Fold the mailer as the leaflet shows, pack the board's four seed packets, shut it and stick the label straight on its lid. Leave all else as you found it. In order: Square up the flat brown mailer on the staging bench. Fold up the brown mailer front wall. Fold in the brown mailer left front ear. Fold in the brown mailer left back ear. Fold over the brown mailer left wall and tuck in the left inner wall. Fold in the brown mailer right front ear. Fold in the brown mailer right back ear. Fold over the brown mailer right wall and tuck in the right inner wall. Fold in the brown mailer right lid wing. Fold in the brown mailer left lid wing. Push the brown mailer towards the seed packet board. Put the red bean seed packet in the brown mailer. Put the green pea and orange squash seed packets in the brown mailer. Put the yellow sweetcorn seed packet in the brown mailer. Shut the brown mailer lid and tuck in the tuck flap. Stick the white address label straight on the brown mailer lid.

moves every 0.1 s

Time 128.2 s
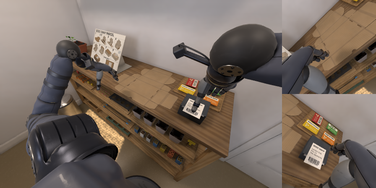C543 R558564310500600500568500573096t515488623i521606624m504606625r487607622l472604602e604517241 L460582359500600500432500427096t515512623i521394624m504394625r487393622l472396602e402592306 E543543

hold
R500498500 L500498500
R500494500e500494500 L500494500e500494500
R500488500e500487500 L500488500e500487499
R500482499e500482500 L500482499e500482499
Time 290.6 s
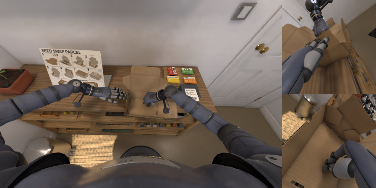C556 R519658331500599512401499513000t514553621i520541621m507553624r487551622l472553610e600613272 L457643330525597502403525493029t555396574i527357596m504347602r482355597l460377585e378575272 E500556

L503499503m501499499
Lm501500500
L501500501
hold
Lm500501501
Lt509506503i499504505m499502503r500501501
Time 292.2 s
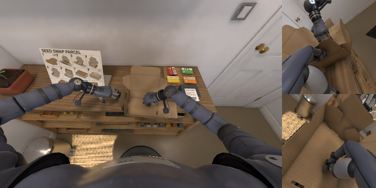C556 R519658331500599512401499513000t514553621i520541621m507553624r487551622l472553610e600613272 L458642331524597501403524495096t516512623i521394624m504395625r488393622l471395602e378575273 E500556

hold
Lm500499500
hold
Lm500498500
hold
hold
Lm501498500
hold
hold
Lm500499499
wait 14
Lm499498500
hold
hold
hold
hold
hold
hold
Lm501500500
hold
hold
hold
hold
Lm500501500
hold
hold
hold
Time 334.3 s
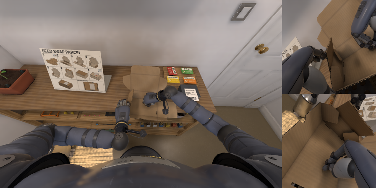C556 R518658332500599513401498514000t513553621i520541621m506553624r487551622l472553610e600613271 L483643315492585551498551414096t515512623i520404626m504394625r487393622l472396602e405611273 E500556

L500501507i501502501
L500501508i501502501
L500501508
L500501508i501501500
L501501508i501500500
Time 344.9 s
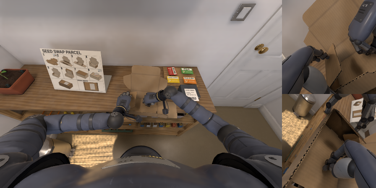C556 R518658332500599514401498515000t513553621i520541621m506553624r487551622l472553610e600613272 L486644327504594534486534407095t515508622i520402626m504394625r487393622l472396602e400602280 E500556

R500501502500500500500 L500501502501500500500i502502500
L500501501503498501500
hold
hold
hold
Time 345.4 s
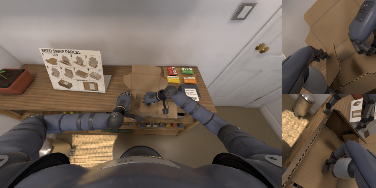C556 R518657332500599514401498515000t513553621i520541621m506554625r487551622l472553610e600613271 L485643327503593536487536408096t515508622i521402626m504394625r487393622l472396602e400601279 E500556

hold
Li501503501
Li501504501
hold
Li501506502
hold
Li501505501
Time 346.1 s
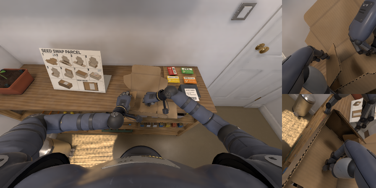C556 R518657332500599514401498515000t513553621i520541621m506554625r487551622l472553610e600613271 L485643327503593536487536408095t515508622i521403627m504394625r487393622l472396602e400601279 E500556

Li501504500
Li501502500
hold
Lt501500500i501503501
L500502500
Li501503501
Lt500501501
Lt499503501i501502500
hold
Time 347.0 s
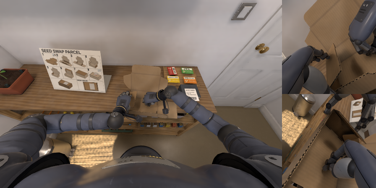C556 R518657332500599514401498515000t513553621i520541621m506554625r487551622l472553610e600613271 L485643327503593536487536408096t516511623i521403626m504394625r487393622l472396602e399601279 E500556

Li501501500
Li501502501
Li501502500
hold
hold
Li500504502
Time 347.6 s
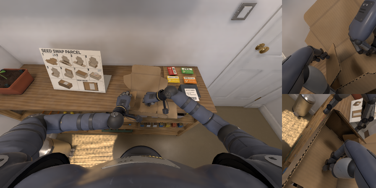C556 R518657332500599514401498515000t513553621i520541621m506554625r487551622l472553610e600613271 L485643327503593536487536408096t515512623i521402626m504394625r487393622l472396602e399601279 E500556

Li500505502
Li500504501
Li500502500
Li501501500
Li501501500
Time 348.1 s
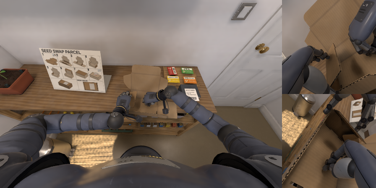C556 R518657332500599514401498515000t513553621i520541621m506554625r487551622l472553610e600613271 L485643327503593536487536408096t515512623i521402626m504394625r487393622l472396602e400601279 E500556

Li501501500
hold
hold
Li500503501
hold
hold
Li501502500
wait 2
Li501504501
Li501505502
hold
Li501503501
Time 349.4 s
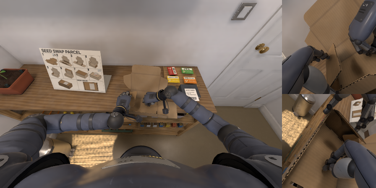C556 R518657332500599514401498515000t513553621i520541621m506554625r487551622l472553610e600613271 L485643327503593536487536408096t515512623i521402627m504394625r487393622l472396602e400601279 E500556

hold
Li501501500
Li501500500
hold
Li500500499
Li500499499
hold
Li501503501
Li501504502
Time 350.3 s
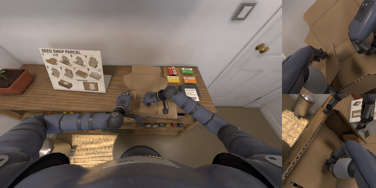C556 R518657332500599514401498515000t513553621i520541621m506554625r487551622l472553610e600613271 L485643327503593536487536408096t515512623i520401625m504394625r487393622l472396602e399601279 E500556

Li501505502
Li501503501
Li501502500
Li501500500
Li501500500
hold
hold
hold
hold
Li501500500
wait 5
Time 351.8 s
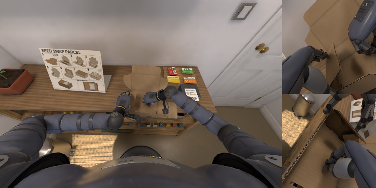C556 R518657332500599514401498515000t513553621i520541621m506554625r487551622l472553610e600613271 L485643327503593536487536408096t515512623i521401626m504394625r487393622l472396602e399601279 E500556

hold
hold
hold
Li501501500
hold
hold
Li501502500
Li501502501
Li501504501
hold
Li501503501
Li500503501
hold
hold
hold
hold
Li501502500
hold
hold
Li501503501
hold
hold
Li501504501
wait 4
Lt500499500
hold
Lt500498500
hold
hold
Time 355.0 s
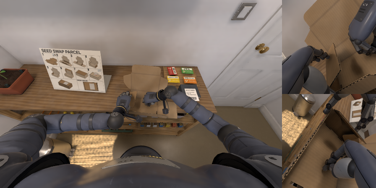C556 R518657332500599514401498515000t513553621i520541621m506554625r487551622l472553610e600613271 L485643327503593536487536408096t516511623i521402626m504394625r487393622l472396602e400601279 E500556

Lt501497501
Lt501497501
hold
hold
hold
Lt500497500
hold
hold
hold
Lt500497501
Li500504501
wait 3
Lt500498500
hold
Li501503501
hold
Lt501498501
Li501503500
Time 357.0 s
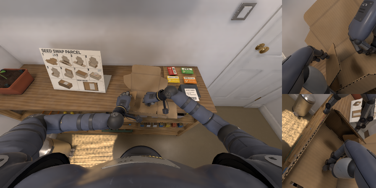C556 R518657332500599514401498515000t513553621i520541621m506554625r487551622l472553610e600613271 L485643327503593536487536408096t515510623i521401626m504394625r487393622l472396602e400601279 E500556

Li501502500
hold
hold
Li501503501
Li501504501
Lt500498500
hold
Li500504501
hold
Lt500497501
Lt500498500
hold
Li501505501
hold
Lt500498501
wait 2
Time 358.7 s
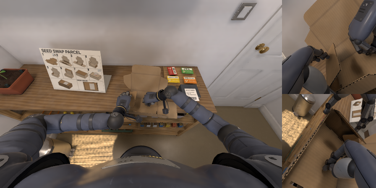C556 R518657332500599514401498515000t513553621i520541621m506554625r487551622l472553610e600613271 L485643327503593536487536408096t515511623i521402626m504394625r487393622l472396602e399601279 E500556

hold
hold
hold
Li500505501
hold
hold
Li501506501
hold
hold
Li501507502
Li501506501
hold
hold
Li500506501
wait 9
L500502501499502497500
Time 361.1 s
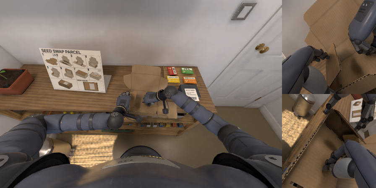C556 R518657332500599514401498515000t513553621i520541621m506554625r487551622l472553610e600613271 L485643327504593536487536408096t515510623i520403626m504394625r487393622l472396602e399601279 E500556

L499502501498503494500
L498502501497503493500
L499502501497503493500i502506501
L499503501497503493500
L499503501496504492500
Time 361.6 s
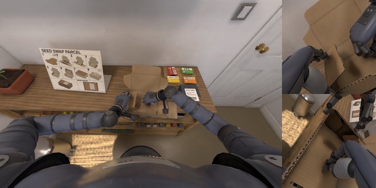C556 R518657332500599514401498515000t513553621i520541621m506554625r487551622l472553610e600613271 L485643327518593531486534407096t515510623i521403626m504394625r487393622l472396602e394598276 E500556

L499503501496504492500
L499503501497503493500
L499503501497503493500
L499503501497504493500
L499503500496504493500t500498500
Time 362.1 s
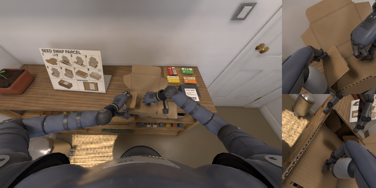C556 R518657332500599514401498515000t513553621i520541621m506554625r487551622l472553610e600613271 L485644327532591526485532406096t516510623i521402626m504394625r487393622l472396602e388595272 E500556

L499503500496503493500
hold
hold
L501503500499501500500i500507502
hold
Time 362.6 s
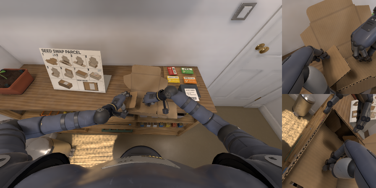C556 R518657332500599514401498515000t513553621i520541621m506554625r487551622l472553610e600613271 L485644327538590523485531406096t516509623i521402626m504394625r487393622l472396602e386593271 E500556

hold
hold
Li500506501
hold
Li500505501
hold
hold
Li500505501
Lt499499500
hold
hold
Li501504501
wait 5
Lt500499500
hold
Li500504501
hold
hold
Li501503500
hold
hold
Li500505502
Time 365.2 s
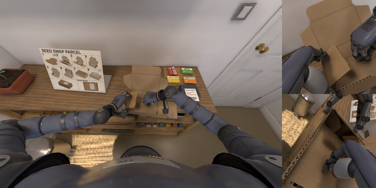C556 R518657332500599514401498515000t513553621i520541621m506554625r487551622l472553610e600613271 L485644327538590523485531406096t515509622i521401625m504394625r487393622l472396602e386593270 E500556

Li500507502
Li500506501
Li501504501
hold
hold
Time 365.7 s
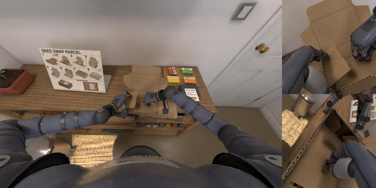C556 R518657332500599514401498515000t513553621i520541621m506554625r487551622l472553610e600613271 L485644327538590523485531406096t515509622i521401626m504394625r487393622l472396602e386593271 E500556

hold
Li500504500
Li500503500
Li500502500
Li500504501
L500502501i500504501
Li500506502
hold
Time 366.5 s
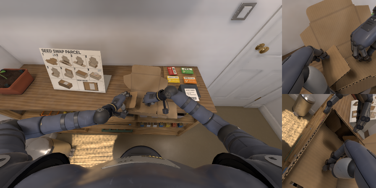C556 R518657332500599514401498515000t513553621i520541621m506554625r487551622l472553610e600613271 L485644327538590523485531406096t515509622i521401626m504394625r487393622l472396602e386593271 E500556

Li501505501
hold
Lt500499500i501503500
hold
Li500504501
hold
Li500505501
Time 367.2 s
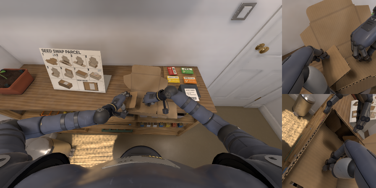C556 R518657332500599514401498515000t513553621i520541621m506554625r487551622l472553610e600613271 L485644327538590523485531406096t516509622i521401626m504394625r487393622l472396602e386593271 E500556

Li500506501
hold
Li500508502
hold
hold
Li500507501
Li500506501
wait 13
Li499507501
hold
hold
Li500507502
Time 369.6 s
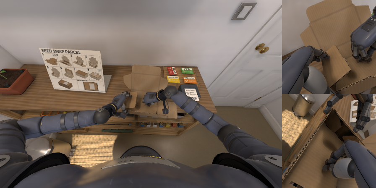C556 R518657332500599514401498515000t513553621i520541621m506554625r487551622l472553610e600613271 L485644327538590523485531406096t516509622i520402626m504394625r487393622l472396602e386593271 E500556

hold
Li500507501
Li500506501
Li500505501
hold
hold
Li501505501
Li501504501
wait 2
L500503501i500503500
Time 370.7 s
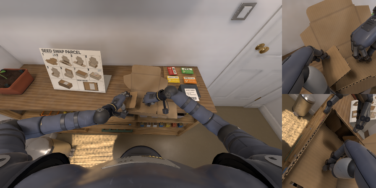C556 R518657332500599514401498515000t513553621i520541621m506554625r487551622l472553610e600613271 L485644327538590523485531406096t516509622i521402626m504394625r487393622l472396602e386593271 E500556

L500504501
L500505501i500502500
R501500500 L500505502i500504501
R502488501 L500505502
R504474502
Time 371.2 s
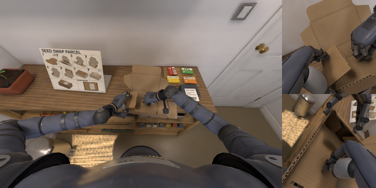C556 R519655332500599514401498515000t513553621i520541621m506555626r487551622l472553610e601613271 L485644327538589523485531406096t516509622i521400626m504394625r487393622l472396602e386593270 E500556

R504466504499503501500i499489494 Lt499499500i499506501
R503465506498505501500 Li499507501
R503466508498505501500 Li499507502
R503466508499505501500 Li499509502
R503465508499506501500
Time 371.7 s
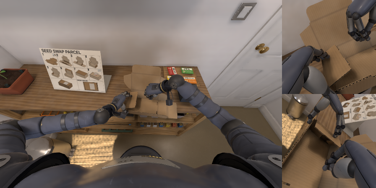C556 R520636334499599512403497522000t513553621i520541621m506555626r487551622l472553610e603608276 L485644327538589524485531406096t515509622i521401626m504394625r487393622l472396602e386593270 E500556

R503465509499506500500 Li499508501
R502466511498506500500
R500468513498506501500
R499470517498505502500 Li499508502
R498471521498505502500 Li499509502
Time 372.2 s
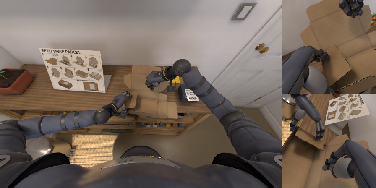C556 R521618341499600509406496533000t513553621i520541621m506555626r487551622l472553610e601602285 L485644327538589524485531406096t515509622i521401626m504394625r487393622l472396602e386593270 E500556

R498472522498505501500 Li499508502
R497472521499505501500
R497472522499506501500 Li499507501
R498473523498506501500
R497480528499506502500
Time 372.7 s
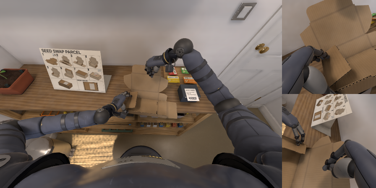C556 R520602352497600506410495543000t513553621i520541621m506555626r487551622l472553610e595594296 L485644327538589524485531406096t515509622i521401626m504394625r487393622l472396602e386593270 E500556

R496487532500506502500
R496489534500506501500 Li499508502
R496490534500506501500
R498497535500504501500
R500504535 Lt500499500i499507501
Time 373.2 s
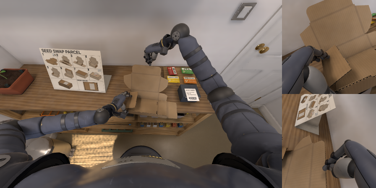C556 R518597370495600506415493552000t513553621i520541621m506555626r487551622l472553610e587588304 L485644327538589524485531406096t515509622i521401626m504394625r487393622l472396602e386593270 E500556

R501510531
R500515525 Li499506501
R500523515
R500529505
R501521501 Li499507501
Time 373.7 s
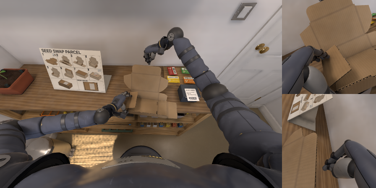C556 R518607381495600506415493552000t513553621i520541621m506555626r487551622l472553610e582588306 L485644327538589524485531406096t516509622i521401626m504394625r487393622l472396602e386593270 E500556

R501508501
hold
Li499508502
Li499509502
Li499508502
hold
Li499507501
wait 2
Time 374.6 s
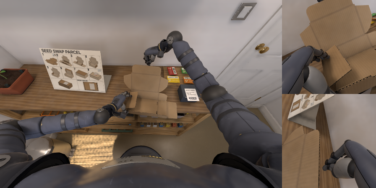C556 R518609381495600506415493552000t513553621i520541621m506555626r487551622l472553610e582589305 L485644327538589524485531406096t516509622i521401626m504394625r487393622l472396602e386593270 E500556

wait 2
Li499508502
hold
Li499507502
Li499507501
hold
Li499506501
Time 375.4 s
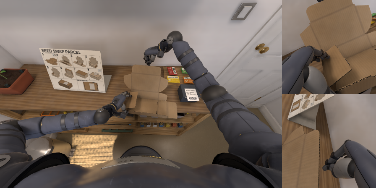C556 R518609381495600506415493552000t513553621i520541621m506555626r487551622l472553610e582589305 L485644327538589524485531406096t516509622i521401626m504394625r487393622l472396602e386593270 E500556

Li499505501
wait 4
Li500506501
hold
hold
Li499507501
Lt500499501i499507502
Li499508502
hold
Li499507501
hold
Li499506501
hold
hold
hold
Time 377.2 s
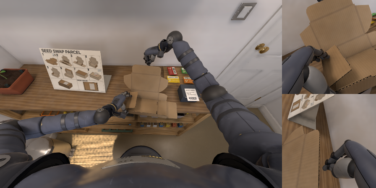C556 R518609381495600506415493552000t513553621i520541621m506555626r487551622l472553610e582589305 L485644327538589523485531406096t516510623i521401626m504394625r487393622l472396602e386593270 E500556

hold
Li499507501
hold
Lt501499500
Li499508502
Li499507502
Li499508502
Li499507501
hold
Li499506501
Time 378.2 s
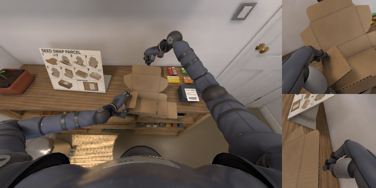C556 R518609381495600506415493552000t513553621i520541621m506555626r487551622l472553610e582589305 L485644327538589524485531406096t516510622i521401626m504394625r487393622l472396602e386593270 E500556

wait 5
Li499507501
hold
hold
Li499508502
hold
Lt500499500
Li499507501
hold
hold
Li499506501
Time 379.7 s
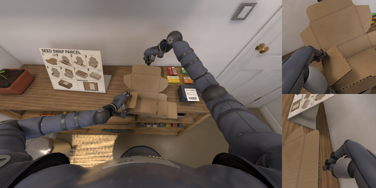C556 R518609381495600506415493552000t513553621i520541621m506555626r487551622l472553610e582589305 L485644327538589524485531406096t516509622i521401626m504394625r487393622l472396602e386593270 E500556

Li499507501
hold
Li499508502
Li498509502
Li498508502
Li499507501
hold
Li499506501
hold
hold
Li499507501
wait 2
Li499508502
Li499509502
Li499508502
hold
Li500507501
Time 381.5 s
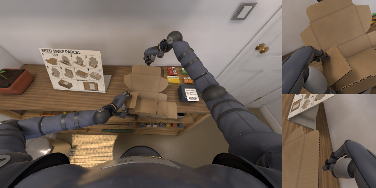C556 R518609381495600506415493552000t513553621i520541621m506555626r487551622l472553610e582589305 L485644327538589524485531406096t516509622i521402626m504394625r487393622l472396602e386593270 E500556

hold
Lt500499500i500506501
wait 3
Lt499499500i499507501
hold
hold
Li499509502
hold
hold
Li499507501
hold
hold
Li499508502
hold
Li499508502
Li499507501
hold
Li499506501
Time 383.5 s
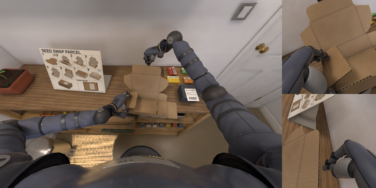C556 R518609381495600506415493552000t513553621i520541621m506555626r487551622l472553610e582589305 L485644327538589524485531406096t516509622i521401626m504394625r487393622l472396602e386593270 E500556

hold
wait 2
R499499494
R499497487
R499496483
R498495483
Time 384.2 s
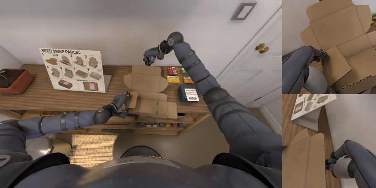C556 R517607375495600506415493552000t513553621i520541621m506555626r487551622l472553610e584590303 L485644327538589524485531406096t516509622i520401626m504394625r487393622l472396602e386593270 E500556

R498495484
R498496484 Li500506501
R497497483
R498497483
R498497483
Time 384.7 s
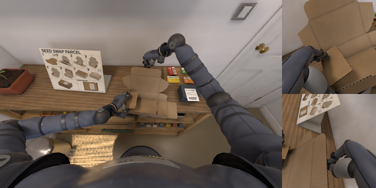C556 R516605365495600506415493552000t513553621i520541621m506555626r487551622l472553610e588593300 L485645327538589523485531406096t516509622i521402626m504393625r487393622l472396602e386593270 E500556

R498497484 Li499507501
R498497484
R499497483
R499499483
R498500483 Li500505501
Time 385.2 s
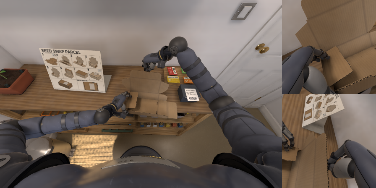C556 R515603356495600506415493552000t513553621i520541621m506555626r487551622l472553610e591595297 L485645327538590523485531406096t516509622i520403626m504393625r487393622l472396602e386593270 E500556

R497500483
R498500483
R498500483
R498500484 Lm500501500
R499500490
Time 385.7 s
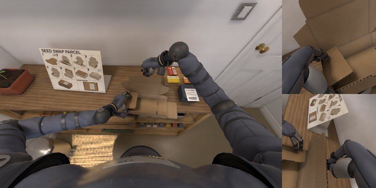C556 R514603347495600506415493552000t513553621i520541621m506555626r487551622l472553610e593597294 L485645327538590523485531406096t516509622i521404626m504393625r487393622l472396602e386593270 E500556

hold
Lm499502501
hold
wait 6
R500500500
hold
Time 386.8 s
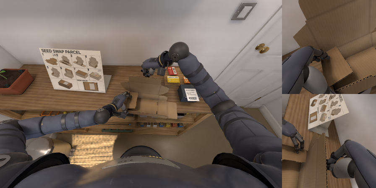C556 R514603347495600506415493552000t513553621i520541621m506555626r487551622l472553610e593598294 L485645327538590523485531406096t516509622i521404626m504393625r487393622l472396602e386593270 E500556

Lm500502500
hold
hold
hold
hold
hold
Lm500503501
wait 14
Lm500503501
hold
